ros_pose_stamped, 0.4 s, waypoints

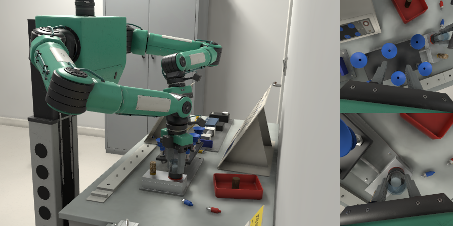R 520 -196 81, 0 1 -100, 87 -49 0, 41. L 464 6 185, 26 -15 -95, -36 -93 5, 44. Base. Camera 936 -1284 575, -36 90 -26, 92 38 3
right_pose: {position: {x: 0.5204, y: -0.1964, z: 0.0812}, orientation: {x: -0.863, y: -0.505, z: -0.002, w: 0.002}}
right_gripper: {position: 0.0414}
left_pose: {position: {x: 0.4640, y: 0.0056, z: 0.1848}, orientation: {x: 0.972, y: -0.177, z: 0.145, w: 0.051}}
left_gripper: {position: 0.0444}
base: {forward: 0.0000, left: 0.0000, turn_left: 0.000}

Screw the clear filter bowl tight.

right_pose: {position: {x: 0.5226, y: -0.1952, z: 0.0812}, orientation: {x: -0.997, y: -0.077, z: 0.005, w: 0.000}}
right_gripper: {position: 0.0317}
left_pose: {position: {x: 0.4645, y: 0.0057, z: 0.1846}, orientation: {x: 0.972, y: -0.176, z: 0.145, w: 0.051}}
base: {forward: 0.0001, left: 0.0000, turn_left: 0.000}
